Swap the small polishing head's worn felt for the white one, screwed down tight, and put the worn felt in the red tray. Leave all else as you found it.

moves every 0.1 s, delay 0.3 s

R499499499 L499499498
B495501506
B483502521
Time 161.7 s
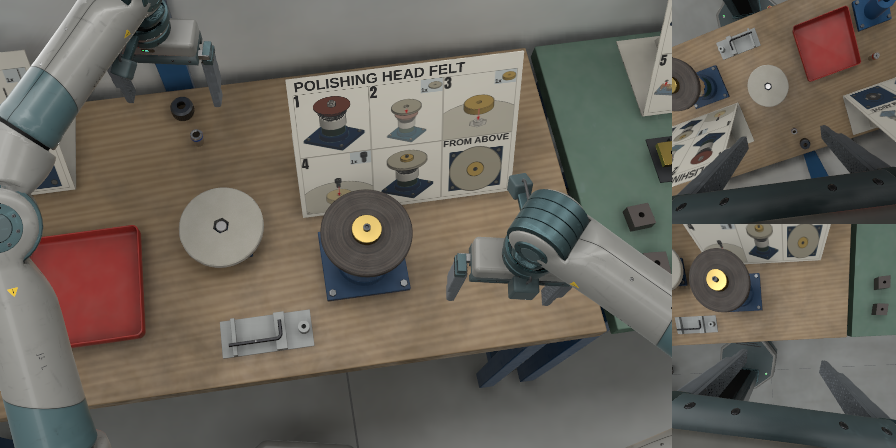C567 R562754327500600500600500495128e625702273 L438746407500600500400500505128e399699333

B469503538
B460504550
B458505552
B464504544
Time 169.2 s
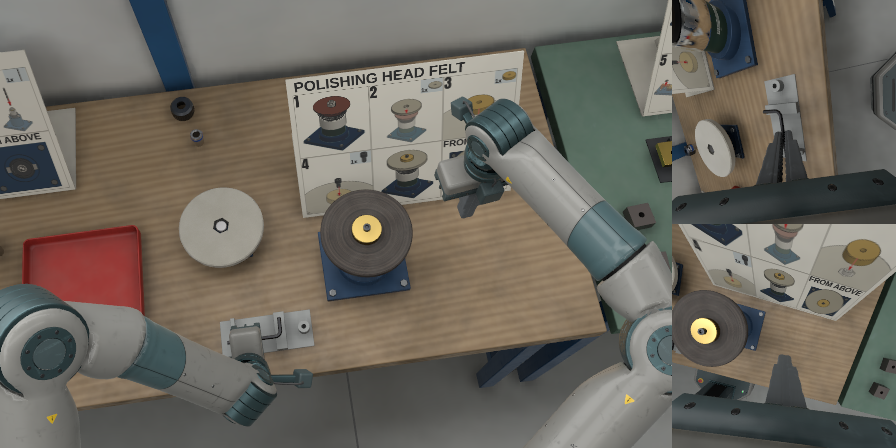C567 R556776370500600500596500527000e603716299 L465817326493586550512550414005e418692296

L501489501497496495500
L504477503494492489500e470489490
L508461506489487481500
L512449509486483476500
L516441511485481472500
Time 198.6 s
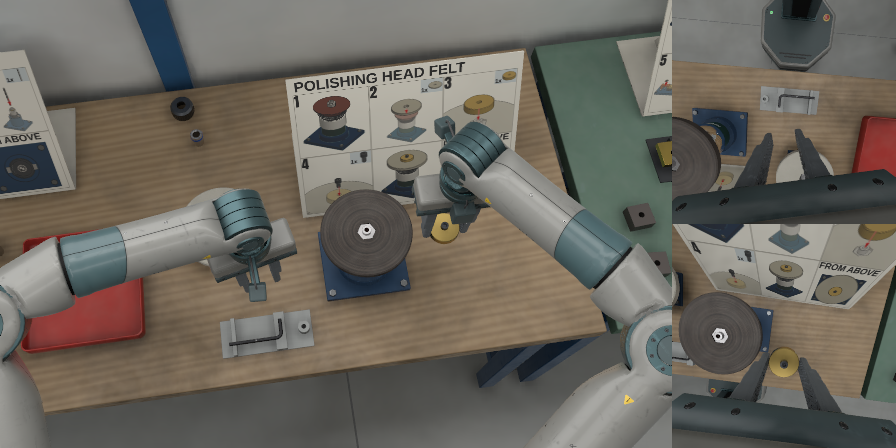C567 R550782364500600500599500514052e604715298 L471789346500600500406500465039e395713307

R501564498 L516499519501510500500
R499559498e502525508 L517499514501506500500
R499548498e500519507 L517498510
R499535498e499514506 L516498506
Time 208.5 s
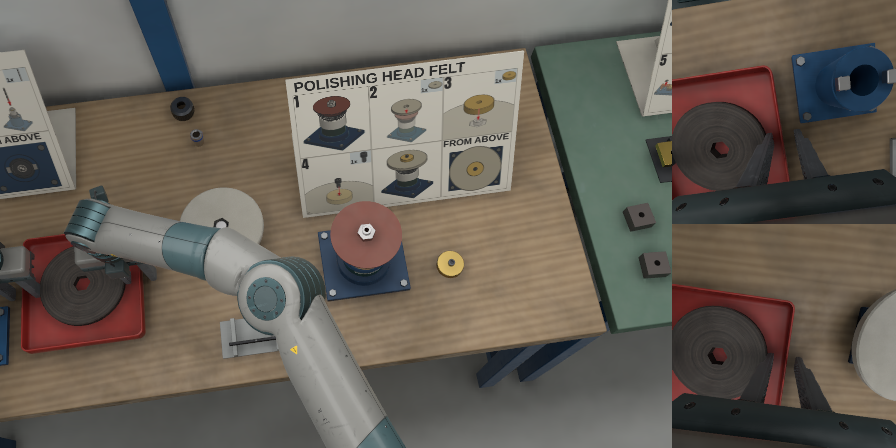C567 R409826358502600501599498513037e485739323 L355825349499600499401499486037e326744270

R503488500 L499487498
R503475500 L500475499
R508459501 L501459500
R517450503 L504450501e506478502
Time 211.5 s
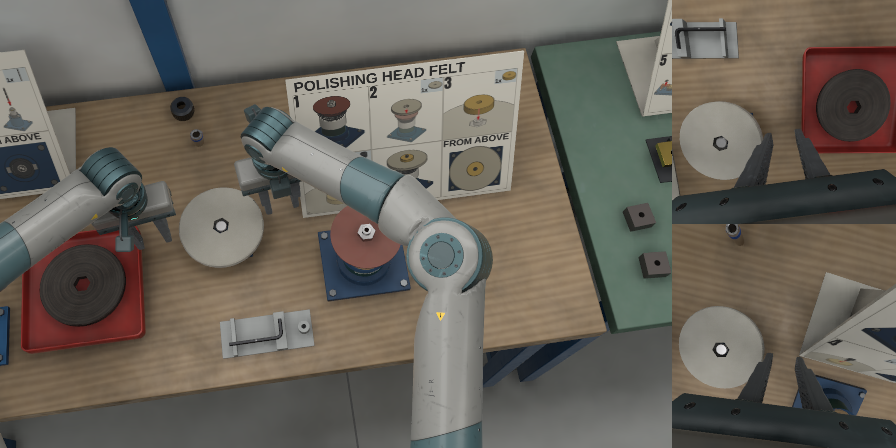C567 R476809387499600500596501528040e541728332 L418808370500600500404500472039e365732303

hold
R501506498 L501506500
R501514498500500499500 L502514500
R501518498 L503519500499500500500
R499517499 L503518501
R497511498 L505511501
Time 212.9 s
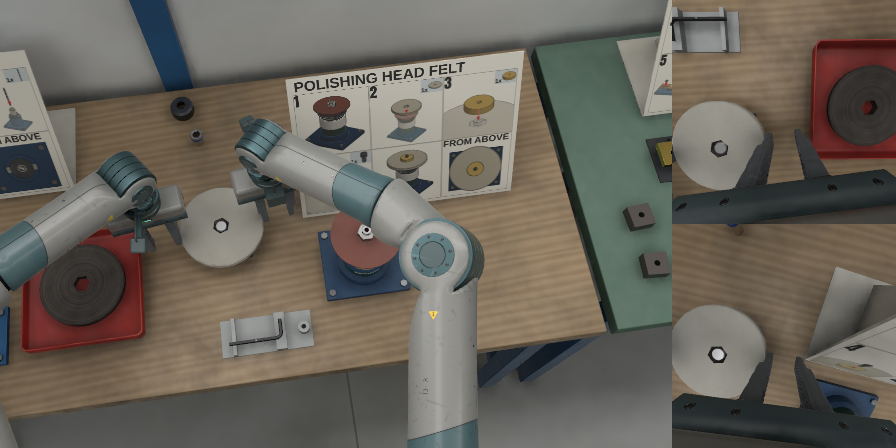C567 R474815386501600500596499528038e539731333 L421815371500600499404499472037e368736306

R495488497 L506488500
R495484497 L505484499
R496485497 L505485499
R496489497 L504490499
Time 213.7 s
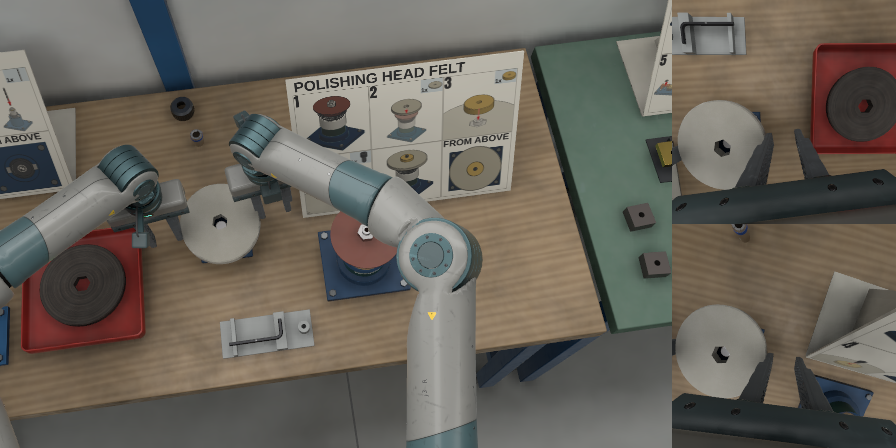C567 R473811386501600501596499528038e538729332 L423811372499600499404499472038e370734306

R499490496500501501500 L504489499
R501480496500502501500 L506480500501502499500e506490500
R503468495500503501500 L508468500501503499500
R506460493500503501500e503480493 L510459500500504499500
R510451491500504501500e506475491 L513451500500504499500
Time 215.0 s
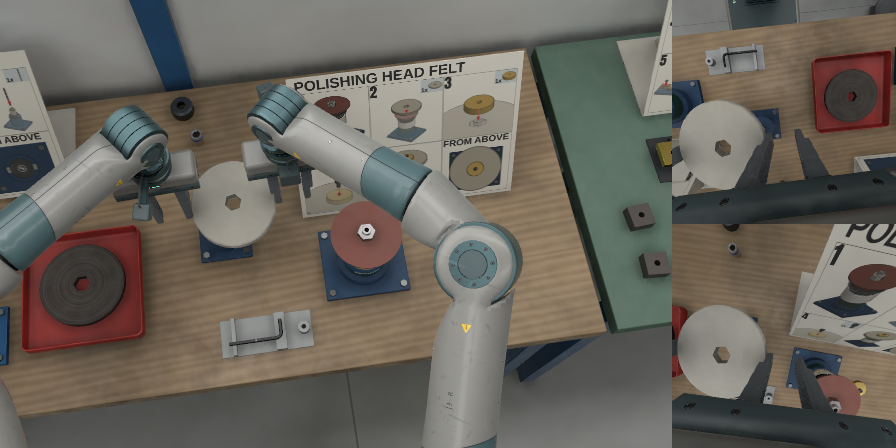C567 R485782381501600501598499518038e549712325 L434782372499600499402499482038e381720306

R561498480499506500500e552500479 L564499490500506499500
R561498480500505500500e552502477 L565499490500506499500
R560499480499505500500e550506476 L564499490500506499500
R557499481499505501500e546507476 L560500491501506499500
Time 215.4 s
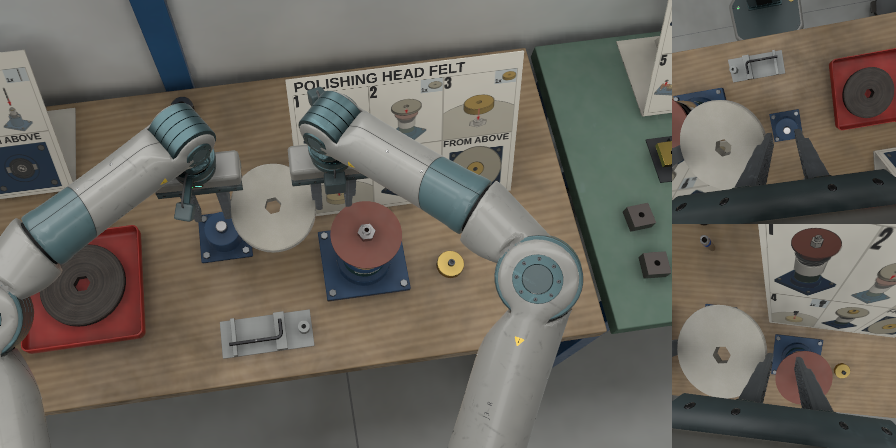C567 R504780376500600501599499511038e568710319 L452779370499600499401499489038e394718309

R552500483499505501500 L556501491501505499500
R544502485500504500500 L548502492500504499500
R535504488500503500500 L539504493500504498500
R523506491500503500500 L527507495
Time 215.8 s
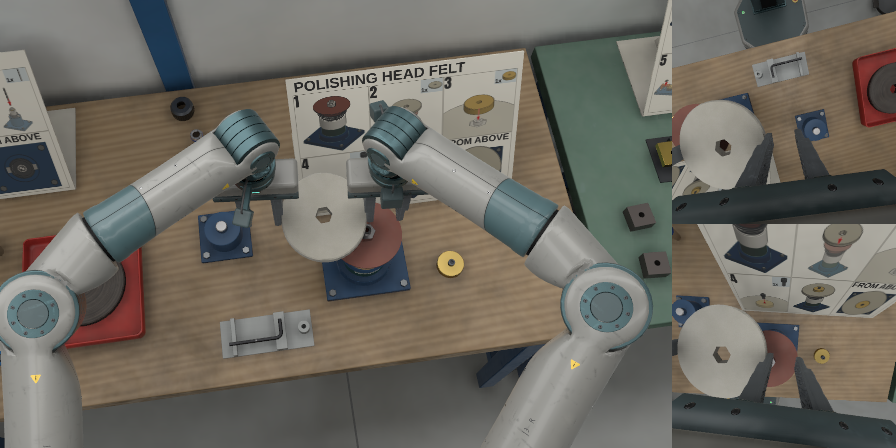C567 R525780370500600501600500504038e586711310 L474779368499600499400499495038e411718311

R512508494 L517509496
R504506496
L504503498501501499500
hold
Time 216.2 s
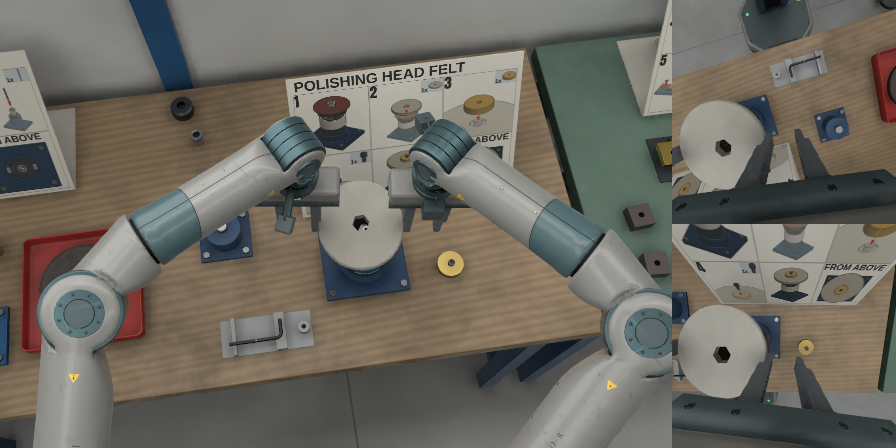C567 R539781366500600501600500500038e597714303 L488781366499600499400499500038e422720312

hold
hold
hold
R497499499
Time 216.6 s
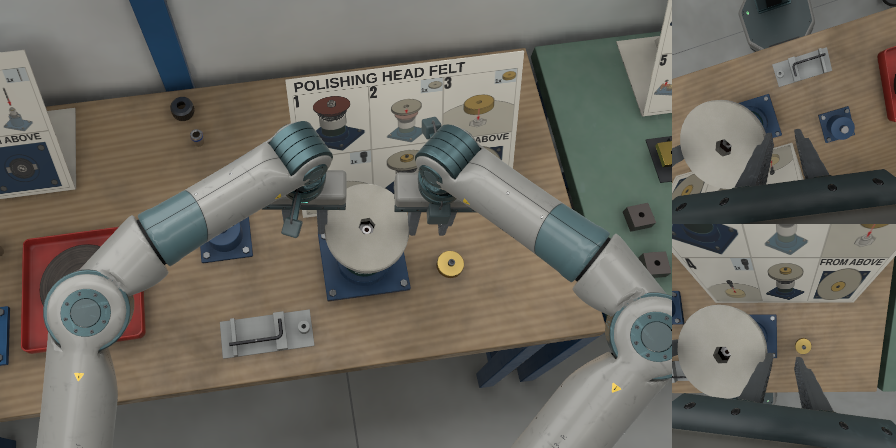C567 R541783365501600501600499499038e599715303 L489783366499600500400499501038e423721312

R497500499 L500500498
R496501499 L500502498
R497502498 L500503498
R497504498 L500505498
R497505498 L501505498
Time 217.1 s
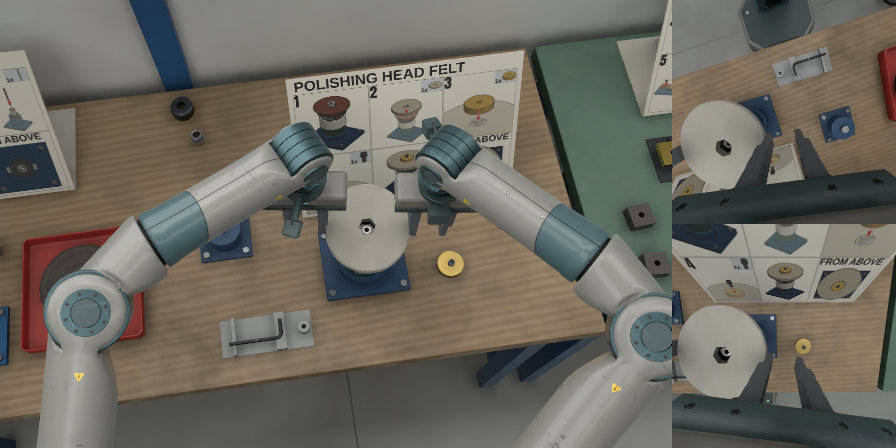C567 R541784365501600500600499499038e599715303 L490783366499600500400499501038e423721312

R497505499 L501506498
R497505499 L501506498
R497505499 L501506498
R497506499 L501506498
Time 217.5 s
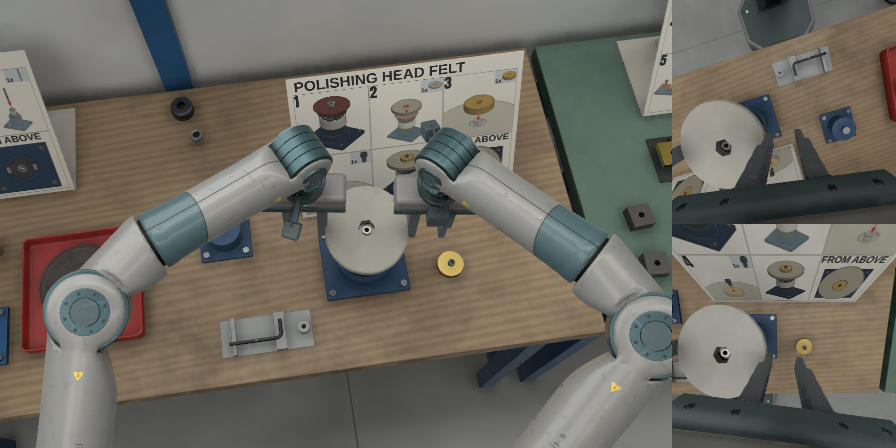C567 R541786365501600500600499499038e599716303 L489785366499600500400499501038e423721313

R498508499 L501507498
R498509499 L501509498
R497508499
hold
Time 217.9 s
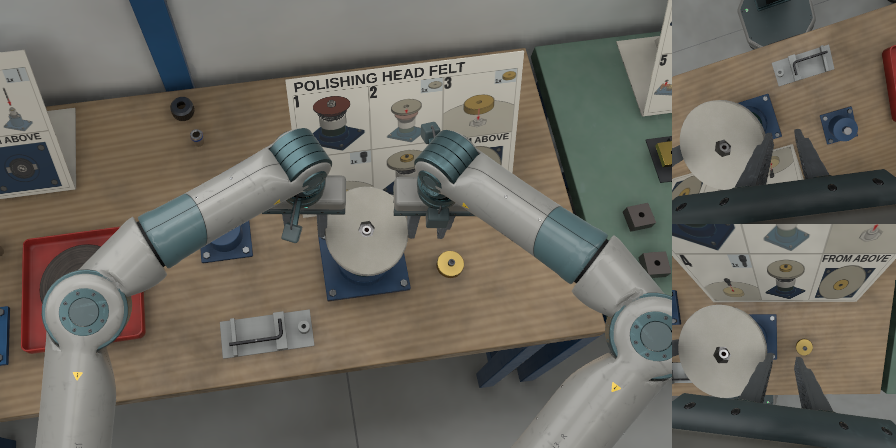C567 R541787365501600501600499499038e599717303 L489787366500600500400500501038e422722313

hold
hold
hold
hold
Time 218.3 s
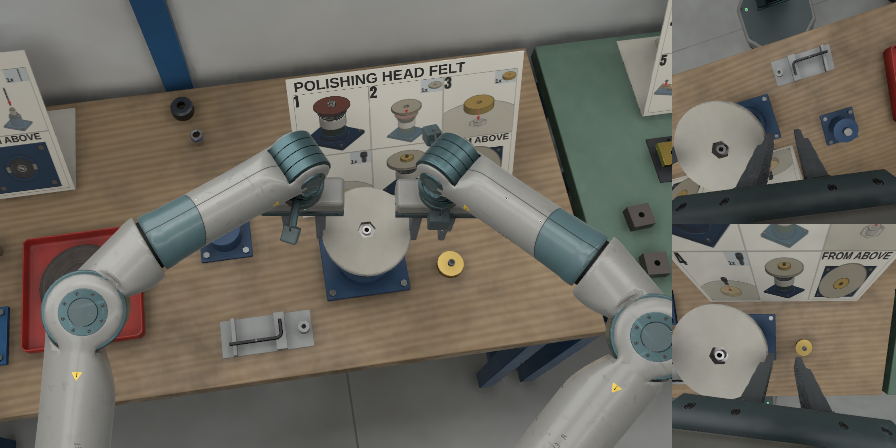C567 R542789365501600501600499499036e600718303 L489789366499600500400499501036e422723313

R502497499e502499498 L495498498
R511497498 L486498497500500498500
R520498498 L477498495501496497500
R528501496500499501500 L471499492502490497500
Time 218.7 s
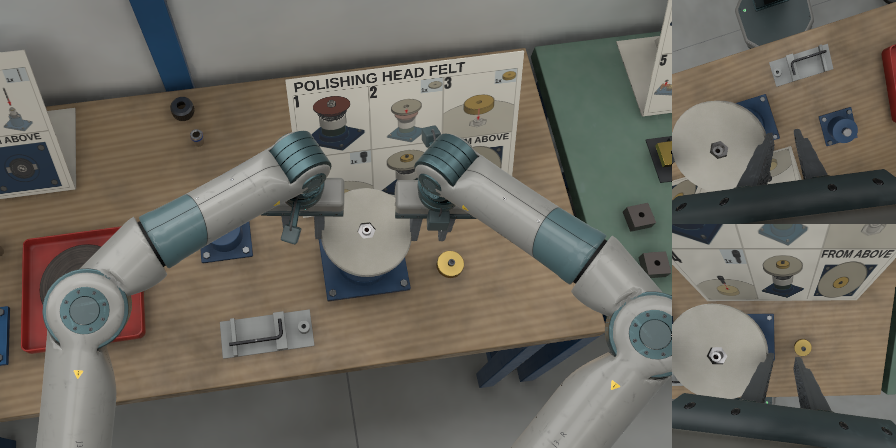C567 R542790365502600500600498499036e600718304 L488789366498600500400498501036e422724313

R531508495500497500500 L469499483506478494500e446486492
R530514495500496500526 L468499474509466492500e437476484
R523526495500495500500 L470500466511458490500e438466476
R514537496500494500500 L474502461511455489500e449464472
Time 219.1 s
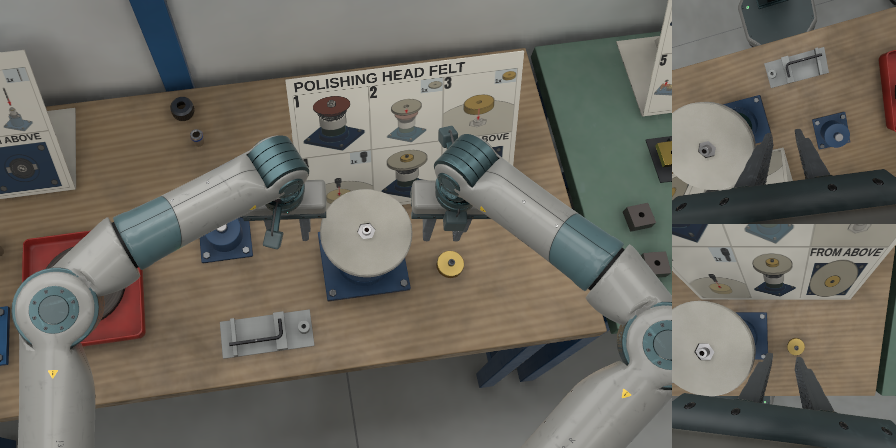C567 R549790365500600500600500500040e604719300 L481789364501600502400501494039e413722313

R508544497500494500500 L480505460511456489500e463466473
R503544499500494500500 L486507460510458489500e478468475
R501542499500495500500 L491509460509460489474
R500535499500496500500 L493511460509461490500
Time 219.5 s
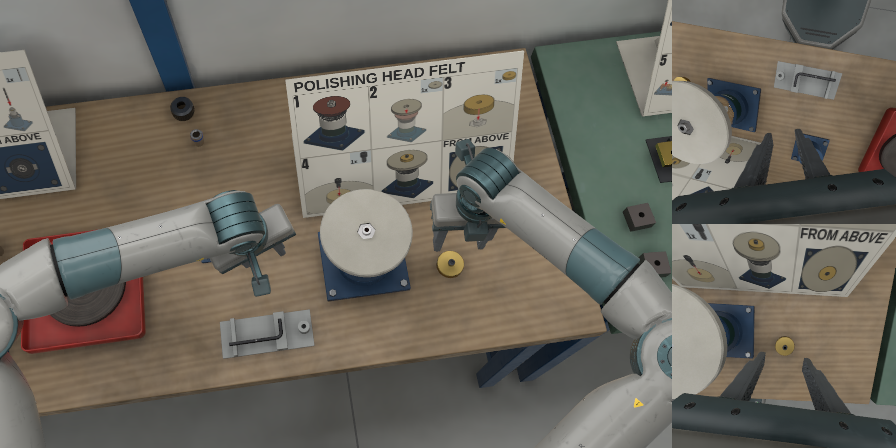C567 R557800364500600500600500506066e610725297 L471790354508598518415516449039e392711306

R500525499501497500500 L493513460509463491500
R499517499501498500500 L494514461509463491500
R499511498 L494516464509463491500
R499506499500499500500 L494519468509462491500e526501508
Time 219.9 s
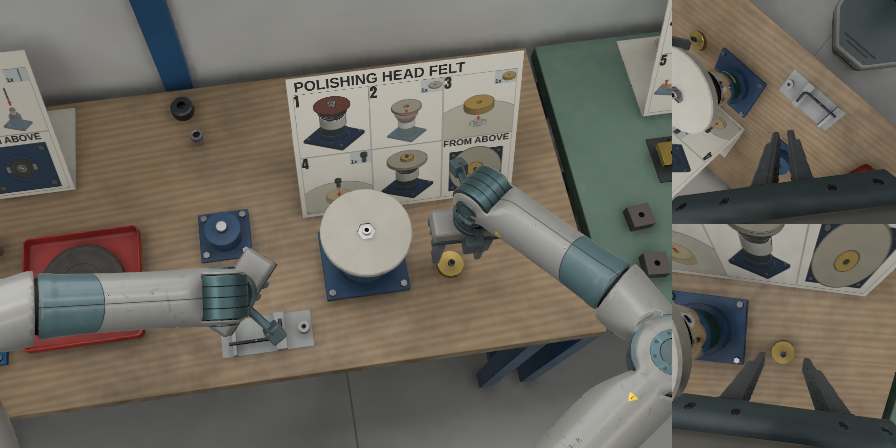C567 R557814364500600500599500512066e611732299 L468793340507594534451533420013e387700297

L494522472509462491500e522523523
L495532476507472493500e519537530
L496542481e518540530
L498542487502494498500e516534524
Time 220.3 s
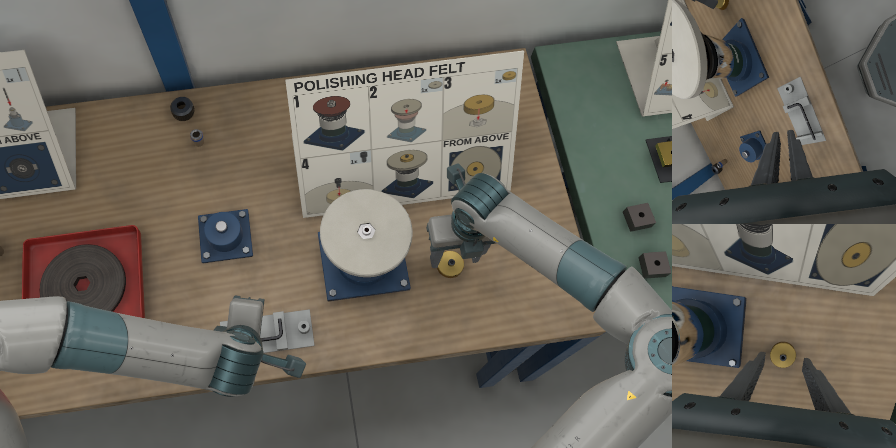C567 R558818363500600500599500514066e611734299 L467799328498589546493546411013e395694295

R499498498 L499534492e512527517
L499520496e506517510
hold
hold
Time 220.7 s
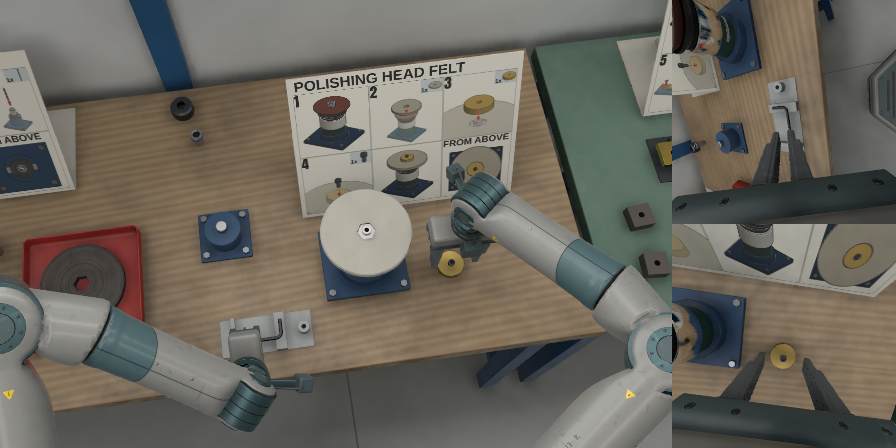C567 R557818364500600500599500514066e611734300 L466813323493587550512550414013e401706305

hold
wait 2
R499508499 L499506503
R498516499 L498512507
R498522499 L498515509499500501500
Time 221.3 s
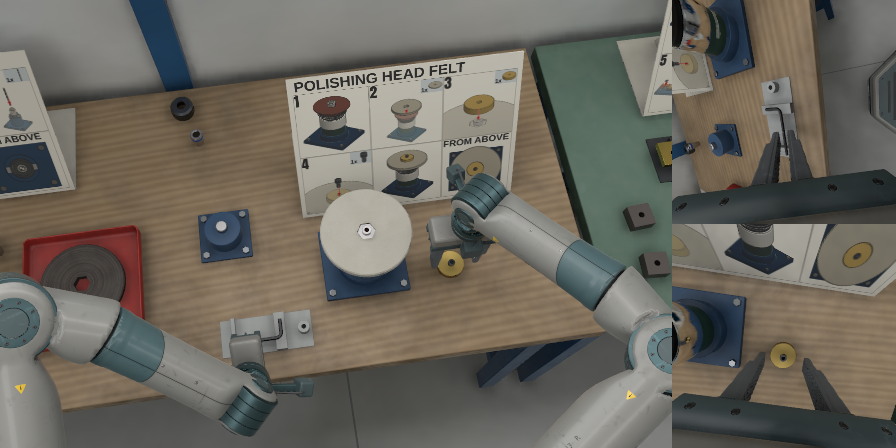C567 R557818364500600500599500514066e611734299 L466817322493586550512550414013e403710307

R498521500 L498514508
R499514499 L499511506
L499509504
hold
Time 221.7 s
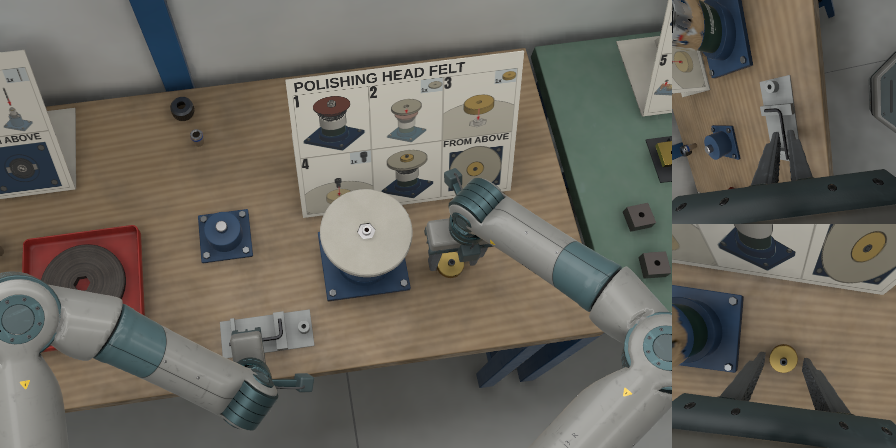C567 R557824364500600500599500514066e611736300 L465820325493587549512550414013e403713308

R499499499 L498502500
hold
hold
hold
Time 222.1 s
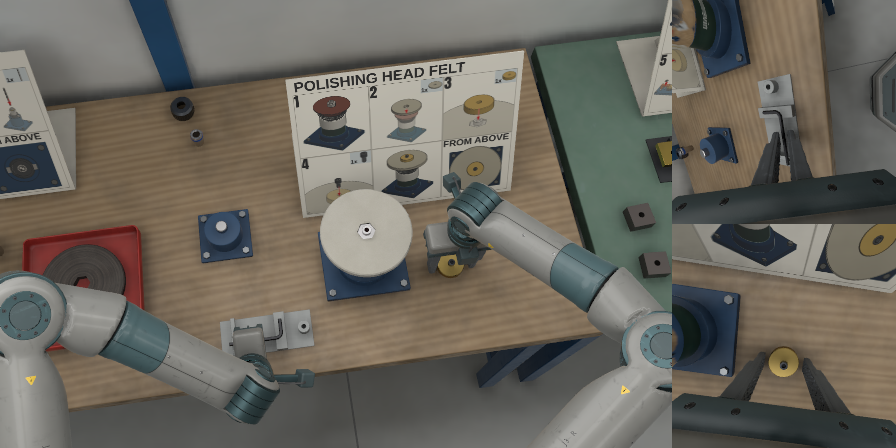C567 R557827364500600500599500514066e611738301 L465824327492587549512549414013e403716310

R499498499500500500460 L500499499500500500487
R499498499500500500460
R499498499500500500460
R499499499500500500490
R499495499501500499490 L499496499
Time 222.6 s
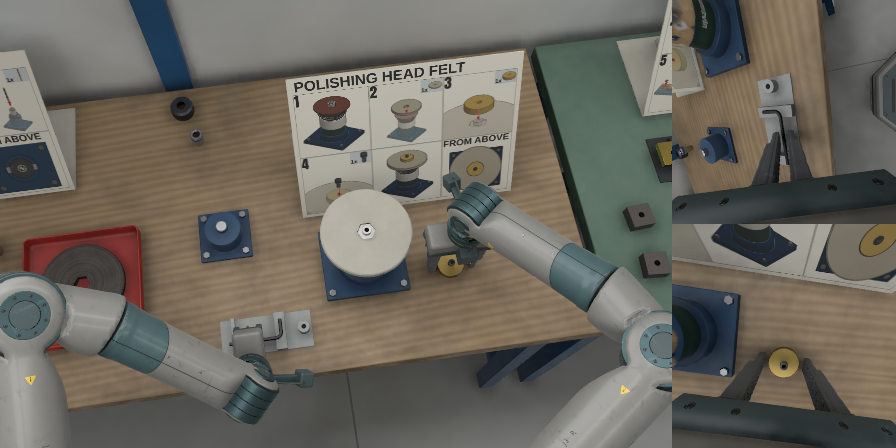C567 R557827364500600500599500514062e611738301 L465824327492587549512550414005e403716310

R499489499501500499490 L499489499
R499483499 L499484499e497487494
R499481498500500500500 L499482499
R500484498 L499486499
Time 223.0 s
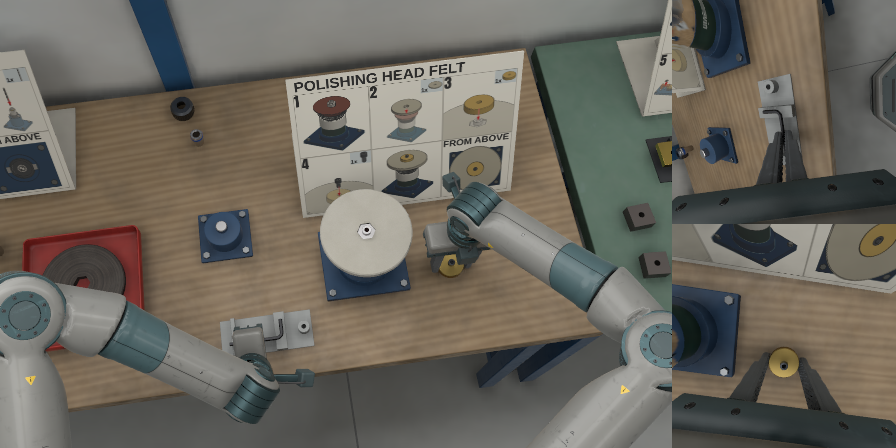C567 R557826364500600500599500514052e611738301 L465823327492587549512549414005e403716310

R500490499 L499492499
hold
hold
hold
